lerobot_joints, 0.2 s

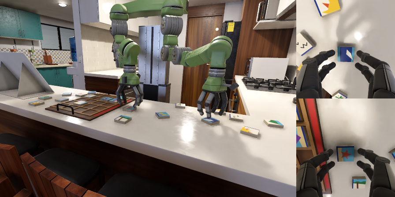R joints -40 20 38 50 128 136 79, 480 141 998, 1 0 -100, 0 100 0, 61, tips 18 -38 147, 18 38 147, -18 38 146, -18 -38 146. L joints 41 0 73 29 135 128 -121, 443 514 1004, 0 0 -100, 82 -57 0, 53, tips 19 35 147, 18 -35 146, -18 -34 147, -18 34 147. Torso joints 825. Base. Camera 1122 546 1225, -87 -42 -26, -44 90 2
{"right_j1.pos": -40.3, "right_j2.pos": 19.5, "right_j3.pos": 38.4, "right_j4.pos": 49.5, "right_j5.pos": 128.3, "right_j6.pos": 136.5, "right_j7.pos": 78.6, "right_grip.pos": 48, "right_thumb_x.pos": 18.4, "right_thumb_y.pos": -38.2, "right_thumb_z.pos": 146.8, "right_index_x.pos": 18.4, "right_index_y.pos": 38.3, "right_index_z.pos": 147.0, "right_middle_x.pos": -18.4, "right_middle_y.pos": 38.1, "right_middle_z.pos": 146.5, "right_ring_x.pos": -18.4, "right_ring_y.pos": -37.9, "right_ring_z.pos": 146.5, "left_j1.pos": 41.1, "left_j2.pos": 0.2, "left_j3.pos": 72.7, "left_j4.pos": 29.3, "left_j5.pos": 134.6, "left_j6.pos": 127.6, "left_j7.pos": -121.0, "left_grip.pos": 42, "left_thumb_x.pos": 18.5, "left_thumb_y.pos": 34.7, "left_thumb_z.pos": 146.7, "left_index_x.pos": 18.4, "left_index_y.pos": -34.6, "left_index_z.pos": 146.4, "left_middle_x.pos": -18.4, "left_middle_y.pos": -34.3, "left_middle_z.pos": 146.7, "left_ring_x.pos": -18.4, "left_ring_y.pos": 34.1, "left_ring_z.pos": 146.6, "t1.pos": 825.2, "forward.pos": 0.0, "left.pos": 0.0, "turn_left.pos": 0.0}

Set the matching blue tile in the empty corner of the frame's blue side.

{"right_j1.pos": -40.3, "right_j2.pos": 19.9, "right_j3.pos": 35.7, "right_j4.pos": 50.1, "right_j5.pos": 130.3, "right_j6.pos": 133.6, "right_j7.pos": 81.1, "right_grip.pos": 48, "right_thumb_x.pos": 18.4, "right_thumb_y.pos": -38.4, "right_thumb_z.pos": 146.8, "right_index_x.pos": 18.4, "right_index_y.pos": 37.7, "right_index_z.pos": 147.2, "right_middle_x.pos": -18.4, "right_middle_y.pos": 38.4, "right_middle_z.pos": 147.2, "right_ring_x.pos": -18.4, "right_ring_y.pos": -38.3, "right_ring_z.pos": 147.2, "left_j1.pos": 41.1, "left_j2.pos": 0.2, "left_j3.pos": 72.7, "left_j4.pos": 29.3, "left_j5.pos": 134.6, "left_j6.pos": 127.6, "left_j7.pos": -121.0, "left_grip.pos": 43, "left_thumb_x.pos": 18.5, "left_thumb_y.pos": 34.4, "left_thumb_z.pos": 146.7, "left_index_x.pos": 18.4, "left_index_y.pos": -34.9, "left_index_z.pos": 146.4, "left_middle_x.pos": -18.4, "left_middle_y.pos": -33.6, "left_middle_z.pos": 146.3, "left_ring_x.pos": -18.4, "left_ring_y.pos": 34.4, "left_ring_z.pos": 146.7, "t1.pos": 825.2, "forward.pos": 0.0, "left.pos": 0.1, "turn_left.pos": 0.0}
